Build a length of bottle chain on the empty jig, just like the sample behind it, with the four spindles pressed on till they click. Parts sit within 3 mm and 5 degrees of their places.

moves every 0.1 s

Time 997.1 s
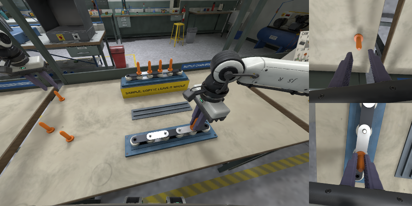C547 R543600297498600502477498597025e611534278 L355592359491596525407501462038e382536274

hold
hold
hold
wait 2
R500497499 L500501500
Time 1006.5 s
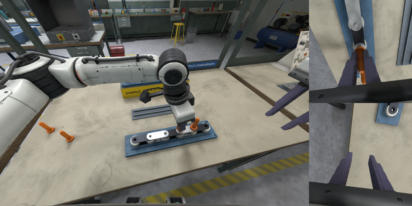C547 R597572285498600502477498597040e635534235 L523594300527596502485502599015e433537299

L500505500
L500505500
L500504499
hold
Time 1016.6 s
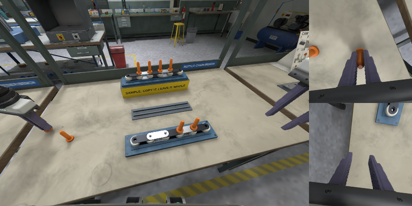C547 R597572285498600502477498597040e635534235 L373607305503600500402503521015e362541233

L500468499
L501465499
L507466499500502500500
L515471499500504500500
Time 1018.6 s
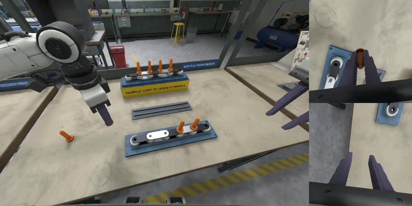C547 R597571285498600502477498597040e635534236 L456584300502600498443503582015e388534280

L553500495500513499500e541494529
L553500496500513499500e541493525
L551499496500513499500
L551499496500513499500
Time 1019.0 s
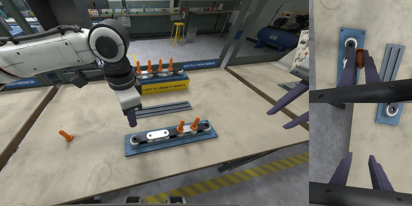C547 R597570285498600502477498597040e635534236 L479583298501600497460503592015e408530292

L550499496501513499500
L549499496501513499500
L545501496500511499500
L539505496500509499500
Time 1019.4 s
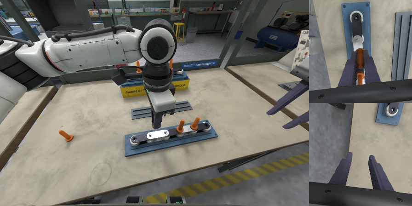C547 R597571285498600502477498597040e635534236 L500583297501600497478503598015e428530297

L526510498501506499500
L515513501501504499500
L507513502
L502512501
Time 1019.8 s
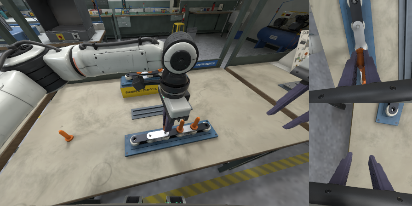C547 R597571285498600502477498597040e635534236 L508588297501600497485503599015e436532298

L499509501500500500500
L499506501
L500504501
L500502500
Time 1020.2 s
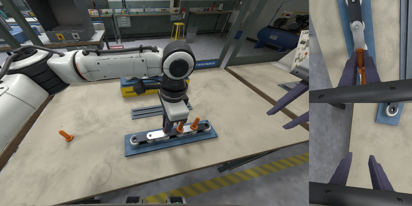C547 R597571285498600502477498597040e635534236 L508591297501600497485503599015e435534298

hold
hold
hold
L498501501
Le497497500
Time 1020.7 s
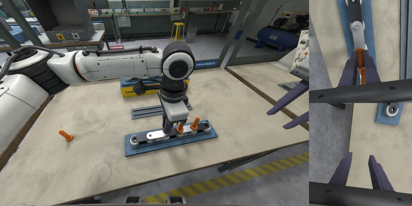C547 R597571285498600502477498597040e635534236 L508592297501600497485503599015e435534298

L498503500
L499504500
L500505501
L500504501
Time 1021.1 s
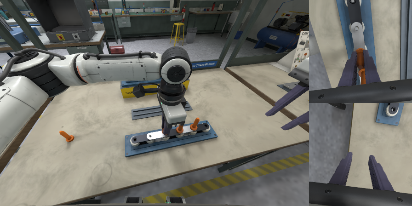C547 R597572285498600502477498597040e635534235 L507594297501600497485503599015e435535299

hold
hold
hold
hold
hold
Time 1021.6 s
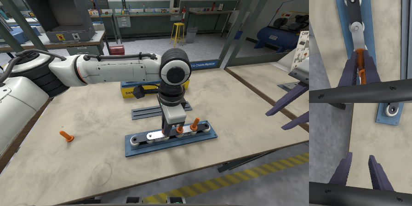C547 R597572285498600502477498597040e635534235 L507595297502600497485503599015e434536299

L500502500
L500504499
L500505500
L499504500
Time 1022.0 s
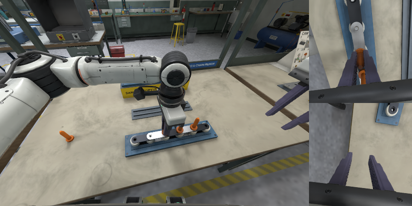C547 R597572285498600502477498597040e635534235 L507596297501600497485503599015e435536299

L499503500
L499503500
L499504500
L499504500
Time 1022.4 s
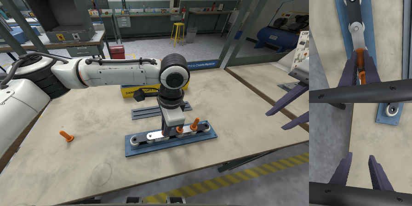C547 R597572285498600502477498597040e635534235 L507598297502600497485503599015e434537299

L499504500
L499504500
L499505500
L499506500
L499507500
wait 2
L499505500
L499503500
L499502500
L499500500
L499498500
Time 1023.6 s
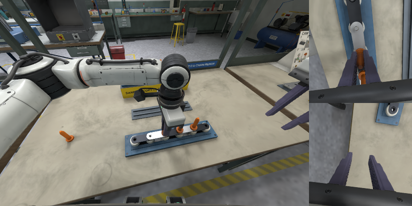C547 R597572285498600502477498597040e635534235 L507598297501600497485503599015e434537299

L499496500
L499495500
L499494500
hold
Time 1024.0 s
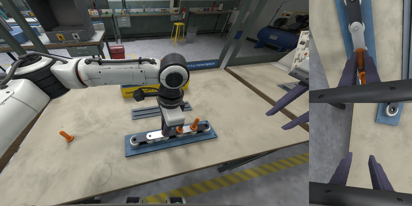C547 R597572285498600502477498597040e635534235 L507597297502600497485503599015e434537298

hold
hold
hold
L500496499
L500493499
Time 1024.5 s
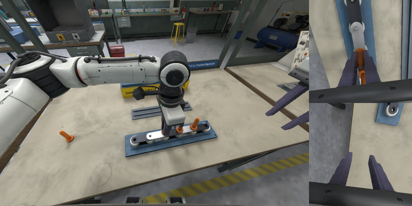C547 R597572285498600502477498597040e635534235 L507596297502600497485503599015e434536299

L500491499
L500491499
L500494500
L500498500
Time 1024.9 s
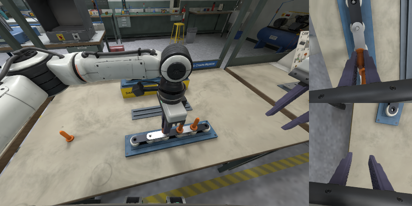C547 R597572285498600502477498597040e635534235 L507592297501600497485503599015e434535299

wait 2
L501501501
L501502501
L501503501
L501504500
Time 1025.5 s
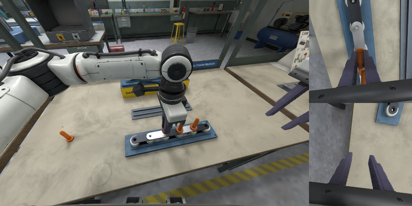C547 R597572285498600502477498597040e635534235 L507593297501600497485503599015e435535299

L500505500
L499505500
hold
hold
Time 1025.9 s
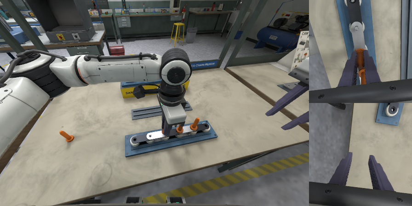C547 R597572285498600502477498597040e635534235 L507595297501600497485503599015e435536299

hold
L500502500
L500504500
L500505500
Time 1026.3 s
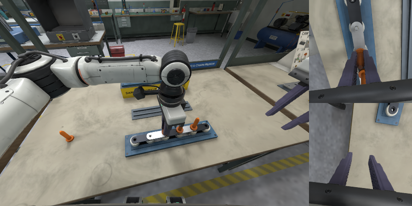C547 R597572285498600502477498597040e635534235 L507596297501600497485503599015e435536299

L500504500
L500504500
L500504499
L500503499
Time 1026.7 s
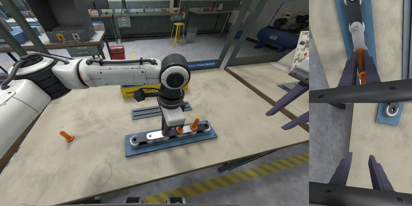C547 R597572285498600502477498597040e635534235 L507598297501600498485503599015e434537299

L500503499
L500505500
L500506500
L500507500
L499509500
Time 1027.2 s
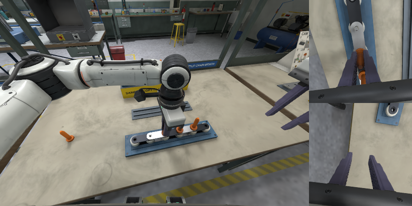C547 R597572285498600502477498597040e635534236 L507598297501600498485502599015e435538299

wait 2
L499508500
L500506500
L500504501
L500503501
L500501500
L500498500
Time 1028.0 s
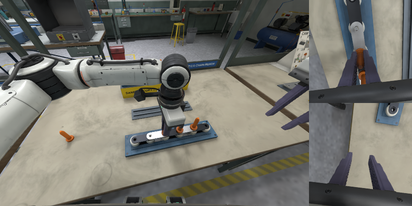C547 R597572285498600502477498597040e635534236 L507598297501600497485503599015e435538299

L500497500
L500495500
hold
hold
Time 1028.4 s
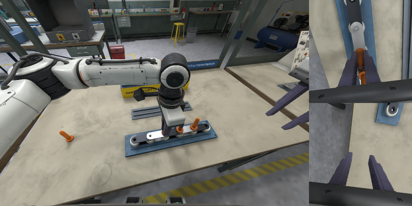C547 R597572285498600502477498597040e635534235 L507597297501600497485503599015e434537298

hold
L500498500
L500500500
L500502500
L500503500
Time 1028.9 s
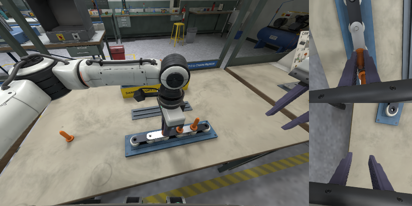C547 R597572285498600502477498597040e635534235 L507598297501600497485503599015e435538299

hold
hold
L500503500500500500525
hold
hold
